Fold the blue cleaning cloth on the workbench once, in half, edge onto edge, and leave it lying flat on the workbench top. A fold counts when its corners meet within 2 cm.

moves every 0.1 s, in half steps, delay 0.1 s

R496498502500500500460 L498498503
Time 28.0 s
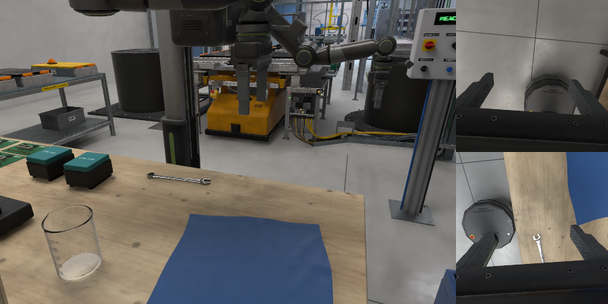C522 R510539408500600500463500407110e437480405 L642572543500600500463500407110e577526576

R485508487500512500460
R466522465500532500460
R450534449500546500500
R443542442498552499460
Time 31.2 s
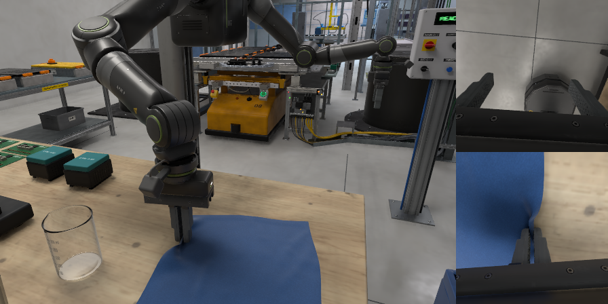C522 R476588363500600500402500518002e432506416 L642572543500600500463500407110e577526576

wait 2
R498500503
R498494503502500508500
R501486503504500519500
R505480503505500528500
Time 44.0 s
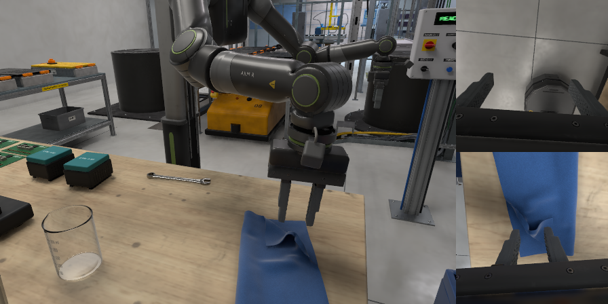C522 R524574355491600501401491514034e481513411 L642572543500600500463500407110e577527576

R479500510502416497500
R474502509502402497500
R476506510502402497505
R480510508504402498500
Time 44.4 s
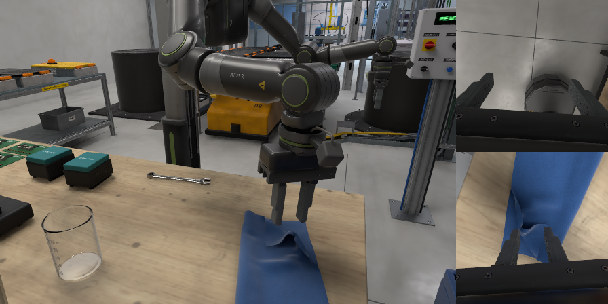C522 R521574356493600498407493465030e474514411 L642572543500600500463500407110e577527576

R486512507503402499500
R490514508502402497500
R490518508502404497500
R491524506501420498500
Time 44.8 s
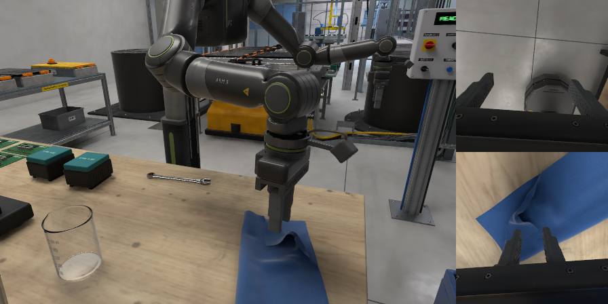C522 R518577357497600497456496410029e468515412 L642572543500600500463500407110e577527576

R494530506501440498500
R495520504501466498500
hold
hold
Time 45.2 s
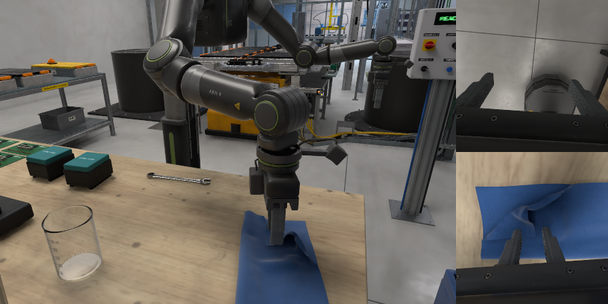C522 R517583357500600498501498400029e467517413 L642572543500600500463500407110e577527576

hold
R499508504
R502518504500500500496
R502518504
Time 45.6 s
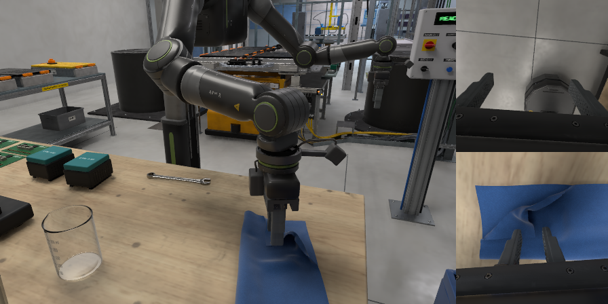C522 R517584357500600497501497400029e468518413 L642572543500600500463500407110e577527576

R501512506500500500490
R498504506
R497498508497500501493
R496498509
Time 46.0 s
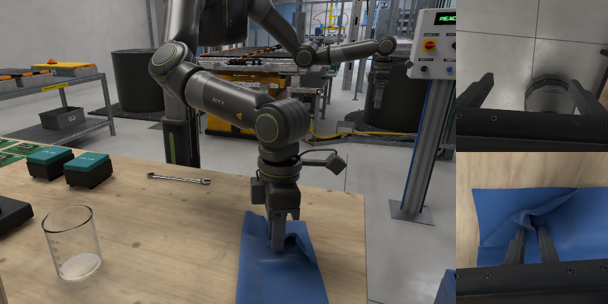C522 R517587358500600498501498400019e469519414 L642572543500600500463500407110e577527576

R498498511500500500495
R500498510
R499498512500500500495
R498498511
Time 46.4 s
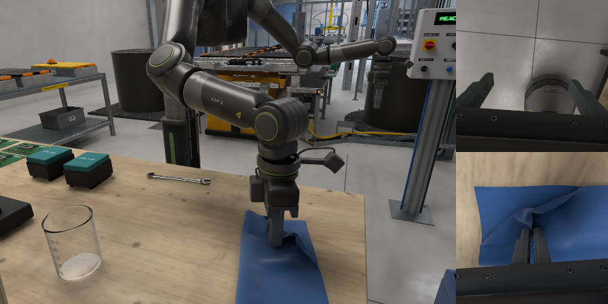C522 R517587359500600497501497400005e468520414 L642572543500600500463500407110e577527576

R496498509
R499498509
hold
R499496504
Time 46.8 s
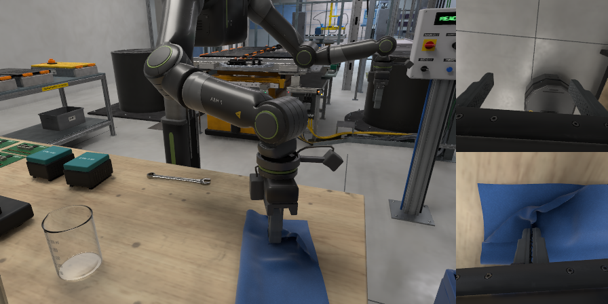C522 R517587361500600497501497400002e467520415 L642572543500600500463500407110e577527576

R499494504498502499500
R504484508487508501500
R508476510478514500500
R505480511484510499500
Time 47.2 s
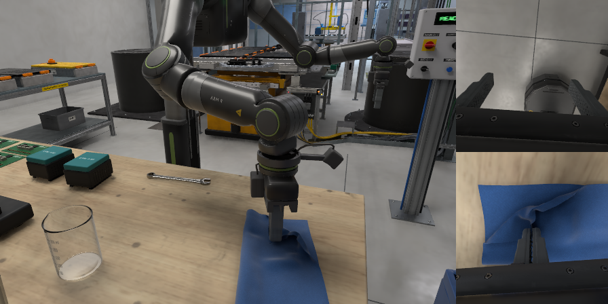C522 R518586361499600493499493400002e465521415 L642572543500600500463500407110e577527576

hold
hold
hold
hold
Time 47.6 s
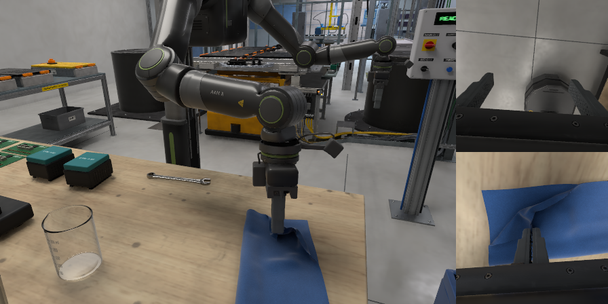C522 R518584362499599486494486401002e462521416 L642572543500600500463500407110e577527576

hold
hold
R501498503
hold
hold
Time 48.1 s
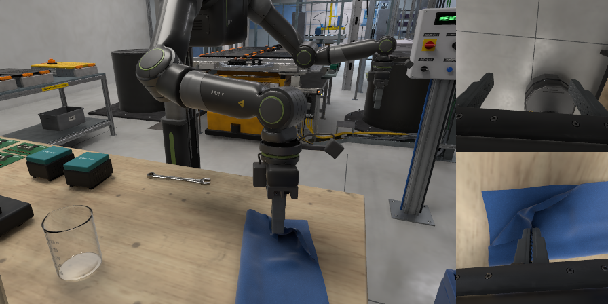C522 R519584362499599486494486401002e462521416 L642572543500600500463500407110e577527576

hold
R498496503
R501492506492516502500
R509486508481546504500
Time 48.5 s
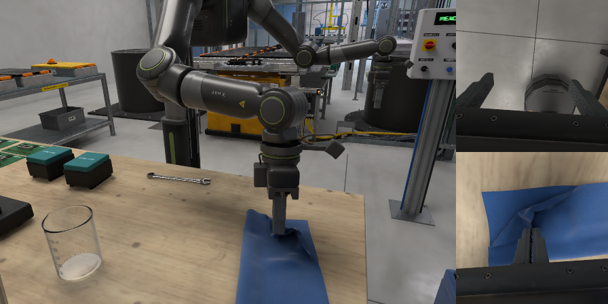C522 R519584362499599486493485401002e462521416 L642572543500600500463500407110e577527576

R515484513478568507500
R519484515483574508500
R519490515489576505500
R516494516496578502500
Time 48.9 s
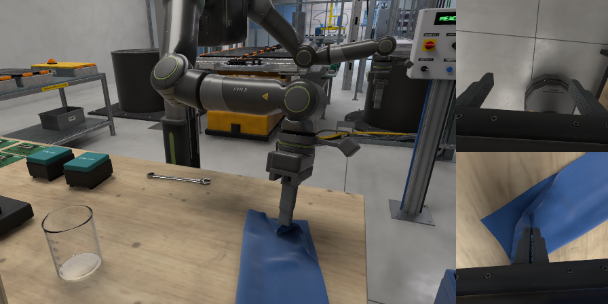C522 R522581364484596476448472420001e469525419 L642572543500600500463500407110e577527576

R515496517500578500500
R515498517501578498500
R517498518501578496500
R518500520500576493500
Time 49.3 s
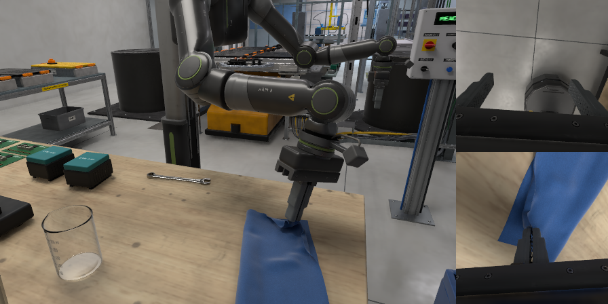C522 R526581367474596489411472463001e481525419 L642572543500600500463500407110e577527576

R519504518501576488500
R518510517500574483500
R513508513498558484500
R502504508498528492500
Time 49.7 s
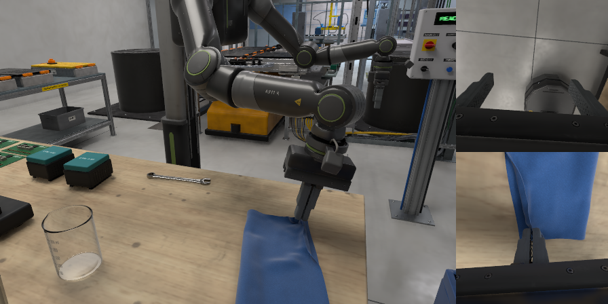C522 R531583371481598503403480516001e486522418 L642572543500600500463500407110e577527576

hold
hold
R501496503
hold
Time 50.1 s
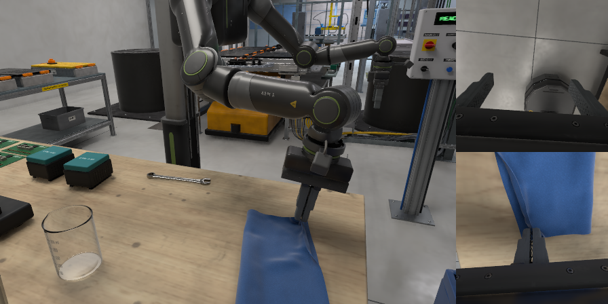C522 R531584371483598504404483523001e485522418 L642572543500600500463500407110e577527576

R507504504501496503500
R515510506503490507500
R518510505501486503500
R514510505498486496522
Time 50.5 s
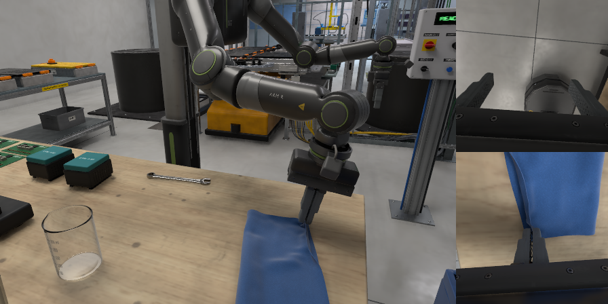C522 R533585371480598504404480518001e490522419 L642572543500600500463500407110e577527576

hold
R498498503499498497500
R496494502
hold
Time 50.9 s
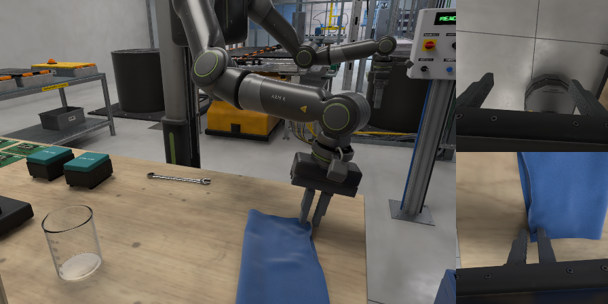C522 R535587371482598503402482513021e490522420 L642572543500600500463500407110e577527576

R499492502
R501488503498500499500
R497474501498500492500
R494462494497500486500
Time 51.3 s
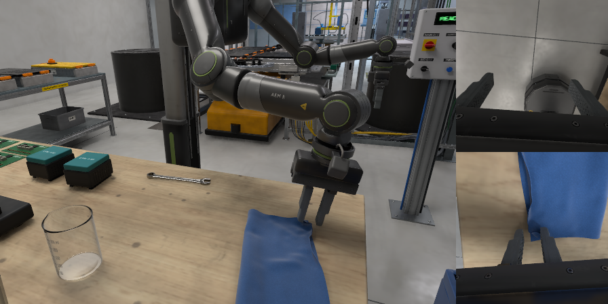C522 R535585371484599502402483513023e490522419 L642572543500600500463500407110e577527576

R490452472491498484500
R486450452484498484500
R490466464488500489500
hold
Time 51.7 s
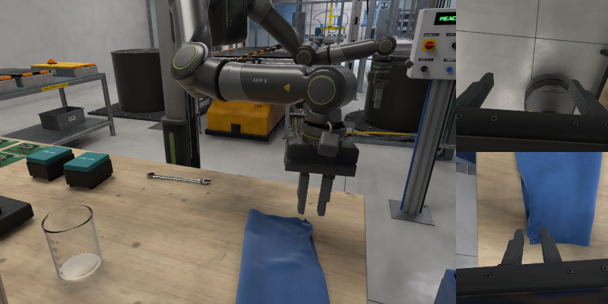C522 R533575363495600494401495513023e480520415 L642572543500600500463500407110e577527576

L501500503
hold
R497498505500500500476
R489518517503500499500
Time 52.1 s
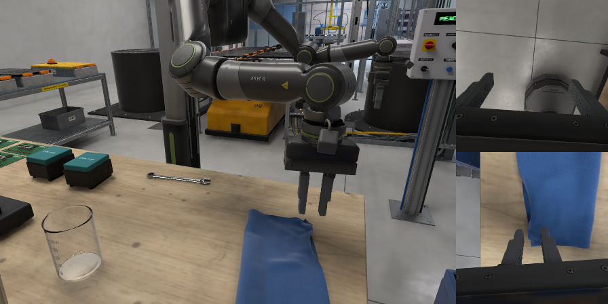C522 R533575363495600494401496513023e479519415 L642573543500600500463500407110e577527576

R480540530507500497500
R480548533508500498500
R486542527508500498500
R497528519
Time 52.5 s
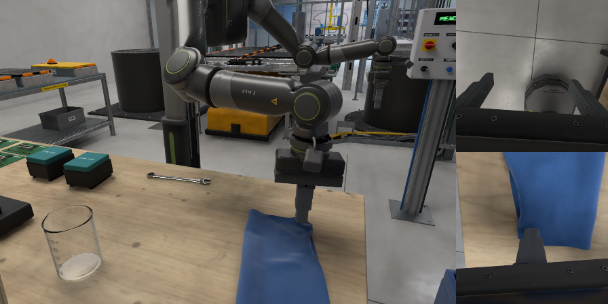C522 R530584368496600499401496513000e476522417 L642572543500600500463500407110e577527576

R504514512
R514506515
R525500520
R528498519
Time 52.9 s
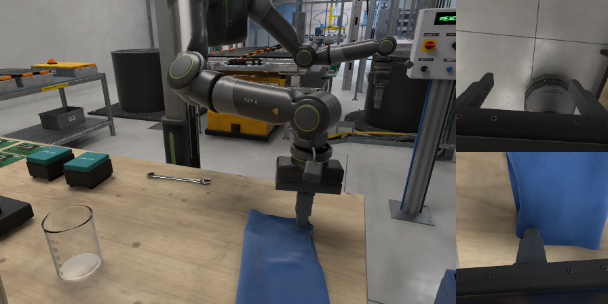C522 R532587371497600500401497513000e477524418 L642572543500600500463500407110e577527576

R525498517
R513500513
hold
R498492503
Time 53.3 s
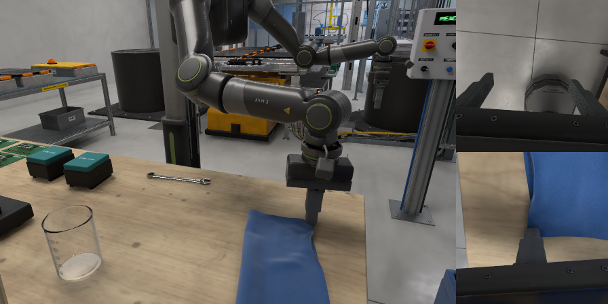C522 R537588374497600500401497513000e481526420 L642572543500600500463500407110e577527576

R497482501
R493464488497500501500
R490448476493500500500
R484448460490500500500
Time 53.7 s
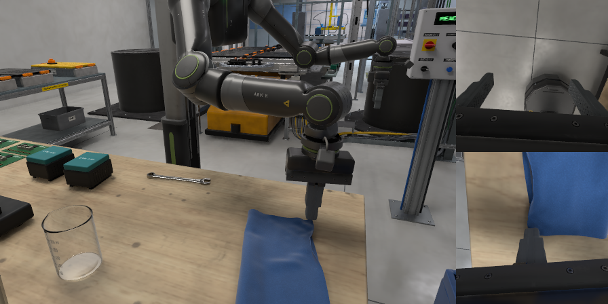C522 R536582371496600498401497513000e480524419 L642572543500600500463500407110e577527576

R479456449492500502500
R484472463494500501500
hold
hold
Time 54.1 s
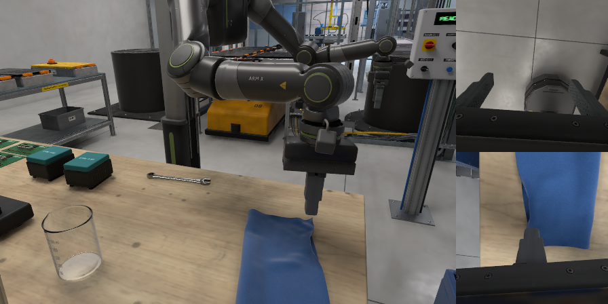C522 R533575363496600493401497513000e479519414 L642572543500600500463500407110e577527576

R499496504
R499494504500500500540
R498472506498498499540
R500444507496498499540
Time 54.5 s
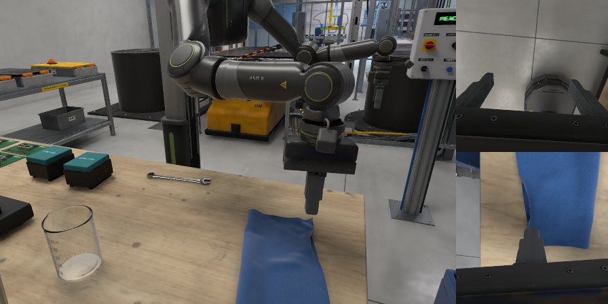C522 R533574363496600493401497513000e479519414 L642572543500600500463500407110e577527576

R499430509494500498540
R499428512494500498540
R500426514494500498540
R502424516494500498540
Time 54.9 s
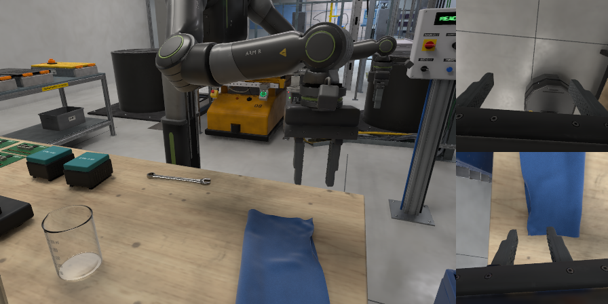C522 R533559365497599489401498512049e474515412 L642572543500600500463500407110e577527576

R502422518496500499540
R501426520496500499540
R500450514
R498482506498500499500
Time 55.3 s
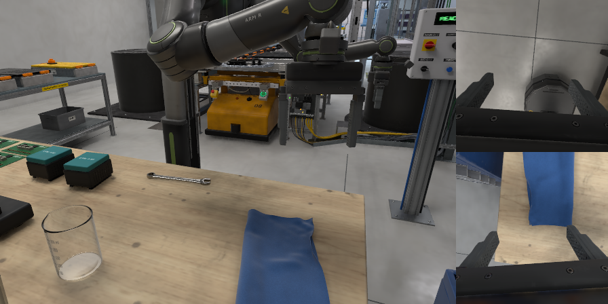C522 R534544368498599484401500512106e471509408 L642572543500600500463500407110e577527576

hold
hold
hold
R499496504
hold
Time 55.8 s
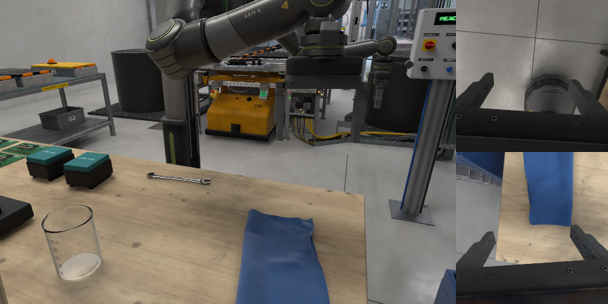C522 R534543368498599484401500512110e471508408 L642572543500600500463500407110e577527576

hold
hold
hold
hold
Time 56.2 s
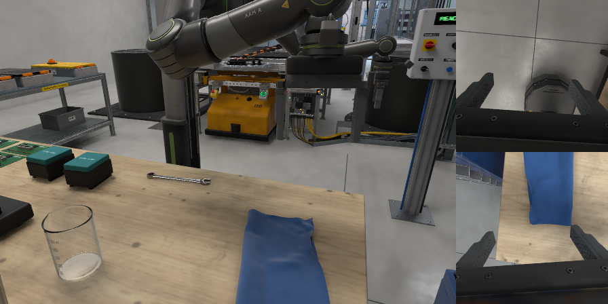C522 R534543368498599484401500512110e471508408 L642572543500600500463500407110e577527576

R498498503
hold
hold
hold
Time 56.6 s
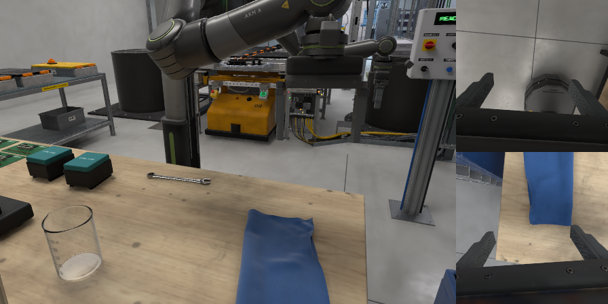C522 R534543368498599484401500512110e471508408 L642572543500600500463500407110e577527576

done
